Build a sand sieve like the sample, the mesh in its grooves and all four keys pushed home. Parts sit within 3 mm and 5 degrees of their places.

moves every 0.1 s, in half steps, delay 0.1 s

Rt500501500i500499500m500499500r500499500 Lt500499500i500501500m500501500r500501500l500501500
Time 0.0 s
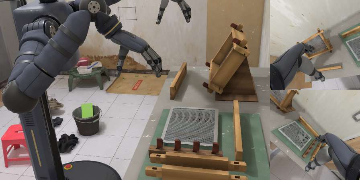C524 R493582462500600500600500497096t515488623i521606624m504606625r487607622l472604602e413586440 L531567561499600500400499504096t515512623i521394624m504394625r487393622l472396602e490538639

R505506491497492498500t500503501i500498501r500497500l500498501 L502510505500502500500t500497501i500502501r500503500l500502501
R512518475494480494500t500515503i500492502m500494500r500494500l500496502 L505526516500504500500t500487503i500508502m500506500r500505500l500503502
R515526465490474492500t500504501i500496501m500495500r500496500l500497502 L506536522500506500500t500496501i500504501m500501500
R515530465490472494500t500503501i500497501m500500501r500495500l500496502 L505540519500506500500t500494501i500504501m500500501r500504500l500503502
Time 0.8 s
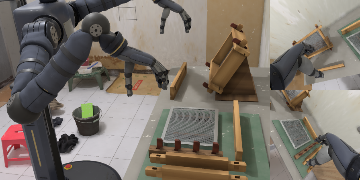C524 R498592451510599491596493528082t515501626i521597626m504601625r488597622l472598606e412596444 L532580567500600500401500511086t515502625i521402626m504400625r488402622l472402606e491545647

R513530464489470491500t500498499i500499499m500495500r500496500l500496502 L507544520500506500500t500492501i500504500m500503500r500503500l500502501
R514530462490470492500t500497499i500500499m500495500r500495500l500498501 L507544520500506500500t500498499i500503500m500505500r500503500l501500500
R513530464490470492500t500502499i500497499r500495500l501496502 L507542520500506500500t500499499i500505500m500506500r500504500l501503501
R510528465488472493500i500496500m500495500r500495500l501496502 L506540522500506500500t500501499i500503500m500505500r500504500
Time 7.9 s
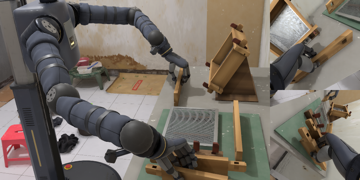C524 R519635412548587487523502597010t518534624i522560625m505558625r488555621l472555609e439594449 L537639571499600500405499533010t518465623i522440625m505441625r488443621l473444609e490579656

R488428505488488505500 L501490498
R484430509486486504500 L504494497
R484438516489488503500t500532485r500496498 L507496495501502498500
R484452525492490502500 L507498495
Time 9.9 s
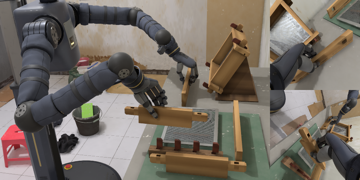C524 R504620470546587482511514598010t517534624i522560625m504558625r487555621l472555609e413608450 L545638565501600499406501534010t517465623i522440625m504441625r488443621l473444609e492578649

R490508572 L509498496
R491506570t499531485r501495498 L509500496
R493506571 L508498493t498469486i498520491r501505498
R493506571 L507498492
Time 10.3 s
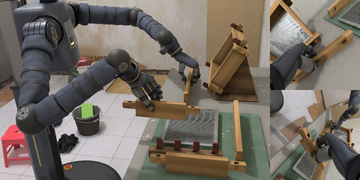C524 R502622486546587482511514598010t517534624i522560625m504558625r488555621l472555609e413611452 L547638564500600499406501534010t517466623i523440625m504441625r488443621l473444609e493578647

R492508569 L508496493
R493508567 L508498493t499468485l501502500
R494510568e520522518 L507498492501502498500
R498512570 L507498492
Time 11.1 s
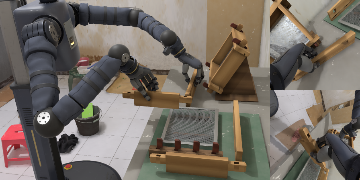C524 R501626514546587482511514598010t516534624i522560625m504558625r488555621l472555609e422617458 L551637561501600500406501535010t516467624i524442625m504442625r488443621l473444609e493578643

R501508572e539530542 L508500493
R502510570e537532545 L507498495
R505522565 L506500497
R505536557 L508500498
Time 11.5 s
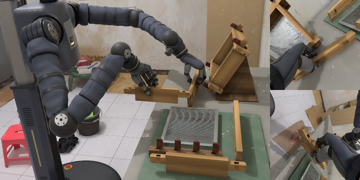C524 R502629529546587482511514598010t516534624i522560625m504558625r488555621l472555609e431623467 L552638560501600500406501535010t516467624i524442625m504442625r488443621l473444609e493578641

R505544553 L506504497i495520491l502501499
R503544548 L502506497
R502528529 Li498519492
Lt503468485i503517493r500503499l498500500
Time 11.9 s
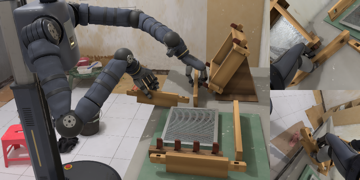C524 R503638540546587482511514598010t517533624i522560625m504557625r488554621l472555609e433629475 L554639559501600500406501535010t514466624i516441625m504442625r488445621l475445609e493579640

hold
Li502519492
R500500500t497532485r500497499
R503500504501498498500 L500498500499502502500
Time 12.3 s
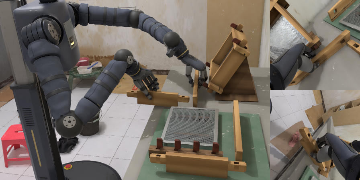C524 R503639540546587483511514598010t517533624i522560625m504557625r488554621l472555609e433630475 L554639559501600500406501535010t515466624i521441625m504442625r488444621l472445609e493579640

R504500505502498497500 L498498499499504502500
R504502505502498497500 L498500499501504503500t501468485i497520491m500508496
R506502506500498496500 L498500499501504503500
R505502507500498496500 L498498499501504503500
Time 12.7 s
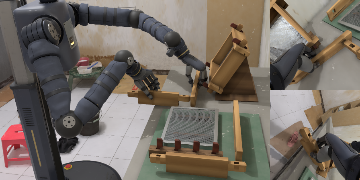C524 R504639541549586484510513599010t516533624i522560625m504557625r488554621l472555609e432630475 L553639559499600500407500537010t514466624i518441625m504442625r488444621l472445609e493579640

R504502505502498497500 L500498500501504503500i504518493m501509496r501504498
R501502503501498498500
R500500500
L498498499i500520492r500503499
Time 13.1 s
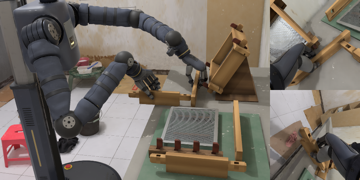C524 R505639542551585485509512599010t516533624i522559625m504557625r488554621l472555609e432630476 L553639559498600500408498539010t515466624i520440625m504442625r488444621l472445609e494578639

hold
hold
hold
R500500500501502498500
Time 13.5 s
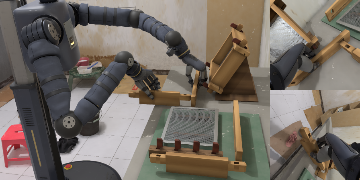C524 R505639542551585485509512599010t516533624i522559625m504557625r487554621l472555609e432630476 L553639559498600500408498540010t515466624i518440625m504442625r488444621l472445609e494578639

R500502500
R497502501501502498500
R497502501499502497500
R498502499499504497500
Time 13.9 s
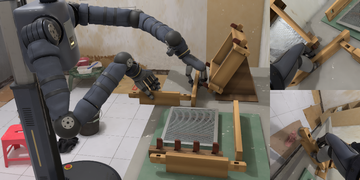C524 R505640542552584485511511599010t516533624i522559625m504557625r487555621l472555609e431631476 L553639559498600500408498540010t515466624i517440625m504442625r488444621l472445609e494578639

hold
hold
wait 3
R498498499499502497500
hold
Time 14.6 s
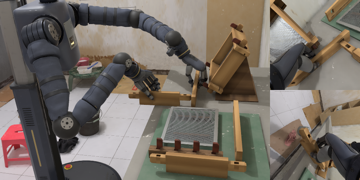C524 R505640542553584484512511599010t516533624i522559625m504557625r487555621l472555609e430631476 L553639559498600500408498539010t515466624i517440625m504442625r488444621l472445609e494578639

R498498499500500500500
R499500497
hold
hold
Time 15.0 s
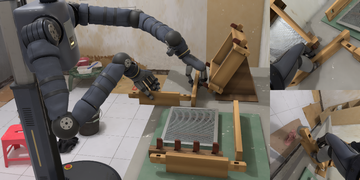C524 R504640541553583483513511598010t516533624i522559625m504557625r487555621l472555609e429631475 L553639559498600500408498539010t515466624i517440625m504442625r488444621l472445609e494578639

hold
R501498498
R503498495
R506500494
R507500495
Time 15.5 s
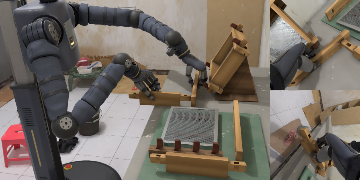C524 R505640540553583483513511598010t516533624i522559625m504557625r487555621l472555609e429631475 L553639559498600500408498539010t515466624i517440625m504442625r488444621l472445609e494578639

R506498497
R506498497
R508500498 Li502521491m500508496
R508500498t497532485i498479490m501488493r501495498
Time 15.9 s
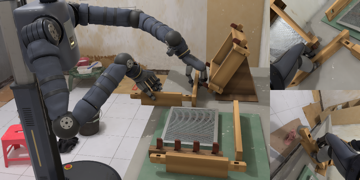C524 R507640539553583483513511598010t516533624i522559625m504557625r487555621l472555609e430630475 L553639559498600500408498539010t515466624i517440625m504442625r488444621l472445609e494578639

R507500499
R507498499
hold
hold
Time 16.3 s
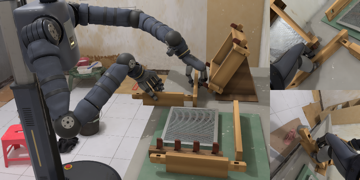C524 R509640539553583483513511598010t516533624i522559625m504557624r488555621l472555609e431630475 L553639559498600500408498539010t515466624i516440625m503442625r488445621l472445609e494578639

Lt501469485i504522490r500502499
hold
R500500500
R503500499 Li500520491
R505500498 L498500499500502500500
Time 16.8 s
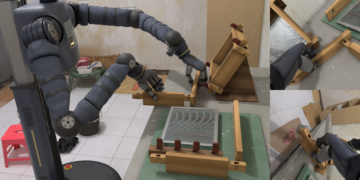C524 R509640539553583483513511598010t516533624i522559625m504557624r488555621l472555609e431630475 L553639559498600500408498539010t515466624i520441625m504442625r488444621l472445609e494578639

R506498497
R506498497 L500500500500502500500
R506500497 L500500500500502500500t501469486i502521491
R507500499 L500500500500502500500
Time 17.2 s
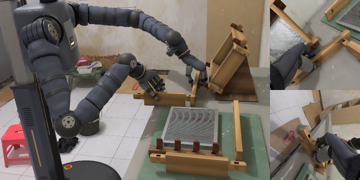C524 R510640539553583483513511598010t516533624i522559625m504557624r488555621l472555609e432630475 L553639559498600500409498541010t514466623i517440625m504442625r488444621l472445609e494578639

R507500499e503504506 L499500502500502500500
R507500499 L499500502500502500500i504522490r500502499
R508500498 L500498500500502500500
R508498498
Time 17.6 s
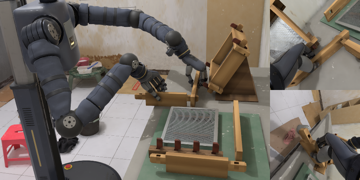C524 R512640538553583483513511598010t516533624i522559625m504557624r488555621l472555609e433630476 L553639559498600500409498542010t514466624i517441625m503442625r488444621l472445609e493579640

L499498497500502500500t499469486i500519492m501507497
Ri497479490m500489495r501496499
hold
hold
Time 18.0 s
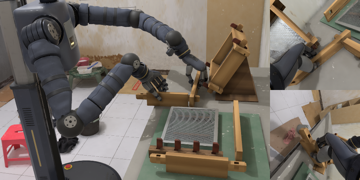C524 R513640538553583483513511598010t516532624i525558625m504556624r488554621l472555609e433630476 L553639559498600500409498542010t516466624i523440625m504442625r487444621l472445609e493578640

R503500499t497534485i493477489
R505500498
R506498497
R505498498t500535484i497480490
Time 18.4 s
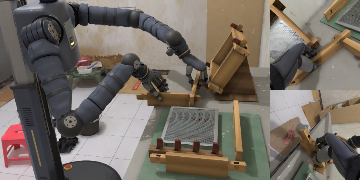C524 R513640538553583483513511598010t514532624i522558625m503556624r488554622l472555609e434630476 L553639558498600500409498542010t516466624i524440625m504442625r487444621l472445609e494578639

R508500498
R510500499
R510500499
R507500499
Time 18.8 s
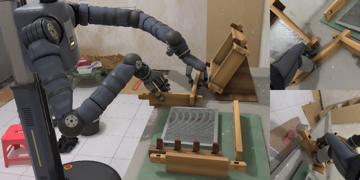C524 R515640537553583483513511598010t514532624i522558625m503556624r488554622l472555609e435629476 L553639558498600500409498542010t516466624i524440625m504442625r487444621l472445609e494578639

R507500499
R507498499
hold
Rt502535484i498480491
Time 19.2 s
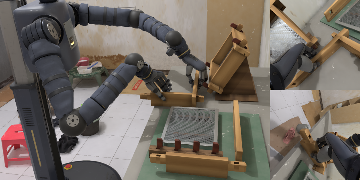C524 R516640537553583483513511598010t514532624i522558625m503556624r488554622l472555609e436629476 L553639558498600500409499542010t517466624i524439626m504442625r487445621l472445609e494578639

R502500501 Li496521491r500501500
Ri496479490
Rt499527490i492483492m501493496r500497499
R500502500t499509498i498494498m501497499r500499500 Li500523490m500508497
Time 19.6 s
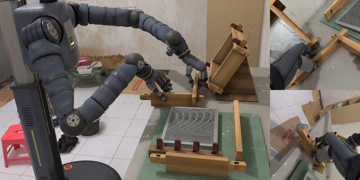C524 R517640537553583483513511598010t515532624i522557625m503556624r488554622l472555609e436629477 L553639558498600500409498542010t516465624i520439625m504442625r487444621l472445609e494578640

Rt500499500i506500500m500501500r500501500l500501500
Rt500498500i506502500m499502500r500502500l500503500
Rt499498499i503503500m499504500r500504500l500504500 Li496521491
Rt500497499i502504500m500504500r500505500l500505500
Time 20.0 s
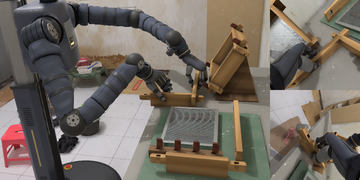C524 R517640537553583483513511598014t516529625i526559625m504557624r488555622l472557609e436629476 L553639559498600500409499542010t517466624i525440625m504442625r487445621l472445609e494578640

Rt499492499i499511500m500512500r500510500l500510500
Rt499494500i497510500l500509500 Li499522490r501503499
Rt499497501i497506501m501508501r499510500l500510500
Rt500501501i496501501
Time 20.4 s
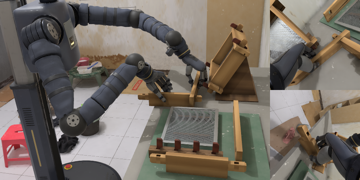C524 R517640537553583483513511598031t515522624i526569625m503567624r488564622l472567609e436629476 L553639558498600500410498543010t514466624i519440625m503442625r487444621l472445609e493578640

Ri497500500
Rt500501500i497500500
Rr500501500
hold
hold
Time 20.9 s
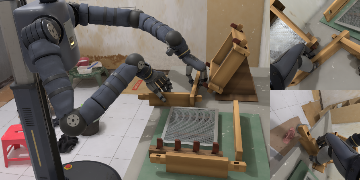C524 R517640537553583483513511598032t515523625i521571626m504570625r487571622l472572609e436629476 L553639558498600500410498543010t513466624i517440625m503442625r488444621l472445609e493578640

R496472503
R492446502t500499500m500501500l500501500 Lt502469486i503523490m501508496
R490440494502500501500
R492448482503502504500t500497500i500502500m500503500r500503500l500503500
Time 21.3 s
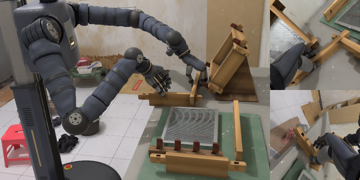C524 R516633537553583484513511599033t515523625i521571626m504571625r487571622l472573609e438628476 L553639559498600500410498543010t514466624i520440625m504442625r488444621l472445609e493578640

R491458463506504510500e508482482 Li499521491r500502499
R492466445508504514500t500497500i500503500m500503500r500503500l500503500e496482475
R492472436510504515500t500497500i500503500m500502500r500502500l501503500
R494472433510504515500i500503500m500502500r500502500
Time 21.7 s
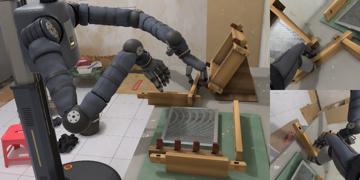C524 R514624528547587486515507599038t515520625i521573626m504574625r487574622l472576609e440624472 L553639558498600500410498543010t514466624i521441625m504442625r488443621l472445609e494578640

R496474434509504516500t500497500i500503500m500503500r500503500l500503500
R497476435509504516500t500497500i500503500m500503500r500503500l500503500
R496476434509506516500t500496500i500504500m500504500r500504500l500504500
R495476438508506514500
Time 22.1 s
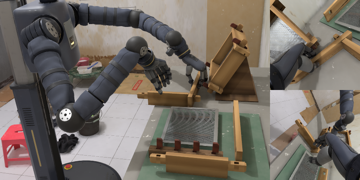C524 R513619514535593492517502599046t515517625i521577626m504577625r487578622l473580609e438618465 L553639558498600500410498543010t514466624i521441625m504442625r488443621l472445609e494578640

R496486461505502507500 Lt502469485i499520491
R498496487
hold
Li496518492
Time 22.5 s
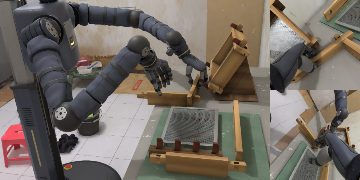C524 R512617507531595495518499598050t515514625i521579626m504580625r487580622l473582609e437615461 L553639558498600500410498543010t515467624i525441625m504442625r488443621l472445609e494578640

hold
Rt500499500i500502500m500499499
Rt500493501i498509501m500486493r500493498l500498500 Li498520491l501501500
Rt500483500i496518500m501471477r501473486l502481497
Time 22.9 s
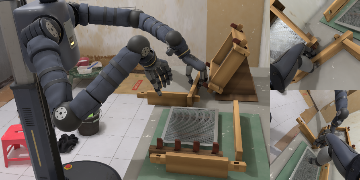C524 R512617507531595494519500598052t515512625i521583626m504575623r487578621l473581609e437615461 L553639558498600500410498543010t515466624i523441625m504442625r487443621l472444609e494578640

Rt500478499i495521498m502468460r502464466l506461480
Rt500481498i496516497m501480463r502472452l506461459 Lt501468485i494517492
Rr502487464l503480457
Rm501498492r501497484
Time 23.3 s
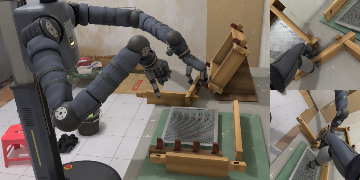C524 R512617507531595494519500598069t515490624i516605624m506544582r490541578l479538578e437615461 L553639558498600500410498543010t515467624i524442625m504442625r488443621l473444609e493578639

Rm500500495r500500497l500501492 Lt503468485i496519491
Rt500503501i500499500m500501495r500501496l500501497
R499500490501502503500t500505501i500496501
R496500475i500495501e491500495 L497498501500498500500
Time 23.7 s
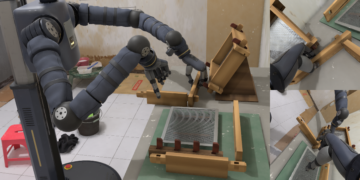C524 R512617507530595494519500598068t515491624i515604624m506544574r490540567l478539560e437615461 L553639558498600500410498543010t514466624i517441624m504442625r488443621l473445609e493578640

R494500462t501505501i500493502e484498491 L495500502
R492500457501500503500t500511502i500487503m500500498r500500497l501500498 L495498502500498500500i503521491
R492502457501502503500t500503501i500496501m500499500r500500499l501500500 L495498502500498500500
R494502458501502503500t500512501i500488501m500500499r500500498l500500499 L495500502500498500500
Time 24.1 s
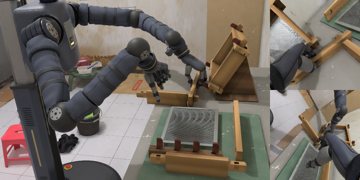C524 R511617499529596495520499598055t515499625i515593627m506544573r490540565l479540559e434614459 L552639559498600500409498541010t516467624i525442625m504442625r488443621l473445609e493578640

R494502458t500499499i500502499m500500501r500500501l500500501 L495500502500498500500i493517492m500506497
R495504459501502503500t500499499i500502499 L495500502
R494504460500502504500t500498499i500503499 L495500504500498500500
R494504462i500499499 L495500504
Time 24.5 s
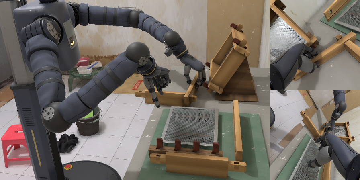C524 R510618490527596495521499598053t515500625i515593626m506544574r490540566l479539560e430612456 L551639559498600500409498540010t515467624i524442625m503442625r487443621l473444609e493578641

R494500462t500503499i500498499 L496500503500498500500
R496498461501502503500t500504500i500497500 L496500500500498500500
R497496460t500504500i500495500 L496500500500498500500t504467485i496519491l502502499
R497498460501502503500t500505500i500495500 L497500501500498500500
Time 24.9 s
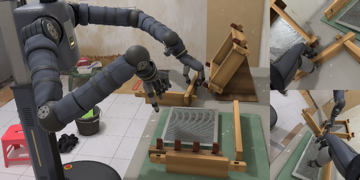C524 R509618481525597495522499598047t515504624i515590626m506544574r490540566l479539560e428610454 L550639559498600500408499539010t515467624i523442625m503442625r487443621l472444609e493578641

R496500461i500496500
R494500460498500503500t500504500i500495500 L499500502500498500500
R494500460500502504500t500504500i500495500 L499500502500496500500
R496500461t500505500i500495500 L499500502
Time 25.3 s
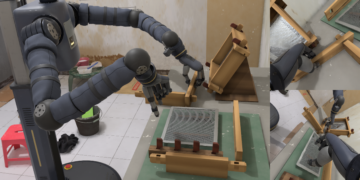C524 R508618472523597495523500597039t515509624i515583625m506544574r490540566l479539560e426608452 L550639559498600500407499538010t515467624i518442624m503442625r487443621l473444609e493578641

R494500460501502503500t500509500i500495500 L499500502
R494500460t500504500i500495500 L497498501500498500500i502518492l500501500
R496504461501500503500t500503500i500495500 L496498503500496500500
R496510461t500503500i500495500 L497500501
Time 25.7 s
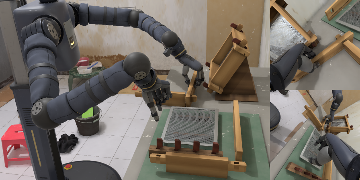C524 R507618464521598496524499597029t515516625i515577625m506544574r490540566l479539560e425606450 L550639560498600500407498536010t515467624i519442624m503442625r487443621l473444609e493578642

R496512461499502502500t500504500i500495500 L497500501500498500500
R495512463498502503500t500504500i500495500 L496500500500498500500
R497514464500502504500t500504500i500495500 L496500500500498500500
R500514463t500504500 L496500503500498500500l499501499
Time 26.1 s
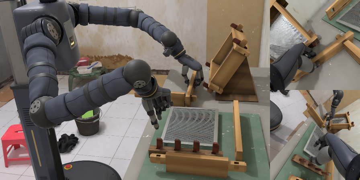C524 R506621455519598496525500597022t515520625i516571626m506544574r490540566l479539560e425604449 L549639560498600500406499535010t515467624i520442624m503442625r488443621l473444609e493578642

R500516463t500505500i500496500 L496500503500496500500
R500516463499502502500t500505500
R498512474501502503500t500504499i500495499
R500506488t501510497i501489497m500500498r500500498l500500498
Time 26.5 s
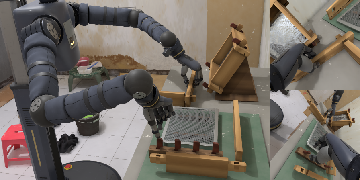C524 R507624448517598496526500597015t515525625i516567626m506544574r490540566l479539560e426603449 L549639560499600500406499533010t515467624i520442624m503442625r488443621l472444608e493578642

Rt500501500i499500500m500500501r500500501l500499500
Ri499504501m500500501r500500501
Rr500500501l500500501 Lt503469487i500518493m501506498l500501500
R500502500 Lt501485495i500509497m501503499r500502500
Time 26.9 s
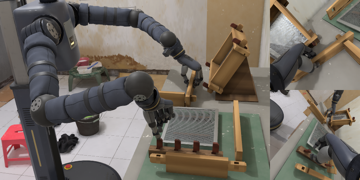C524 R507625447517598496526499597011t515528624i515565625m506544574r490540566l479539560e426602449 L549639560498600500406499533010t515467624i520441624m503442625r488443621l472444608e493578642

R500508500 Lt500501500i501500500m499500500r500499500l500499500
R500516500 Lt500502500i500499500m499499500r500498500l500498500
R502518501 Lt500502500i500497500m500497500r500497500
R501516503497500501500 Lt500503500i499496500m500496500r500496500l500496500
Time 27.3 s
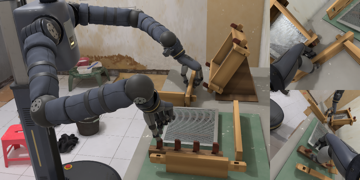C524 R507627447517599496526499597013t515527624i515566625m506544574r490540566l478539560e426603449 L549639560498600500406499533014t515469624i520440625m503441625r487441622l472443609e493578642

R499516502 Lt500508500i500491500m500491500r500491500l499489500
R500514500 Lt500506500i501493500m500492500r500491500l500491501
R501514498 Lm501495500l500490500
R501510498 L500500500m501498500r500497500
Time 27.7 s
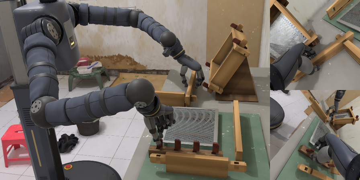C524 R507631447517598495526501597013t515527624i515566625m506544574r490540566l478539560e425604450 L549639560498600500406499533029t515476624i520431625m503432625r487432622l472433609e493579642

hold
Ll500499500
R500500500
Rt500501500i500499500
R497500501t500504499i500497499
R495500502t501512497i502489497m500500498r500500498l501500498
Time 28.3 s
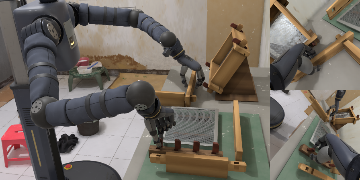C524 R507632447517598495526501597012t515528624i515565625m506544574r490540566l478539560e425604450 L549639560498600500406499533030t515476624i520431625m504431625r487430622l472428609e493579642

R495500502t500504499i500496499m500500499r500500499l501500500
Rt500509498i501491498m500500498r500500498l500500498
Rt501514495i502486495m500500497r500500497l500500497
Rm500500497
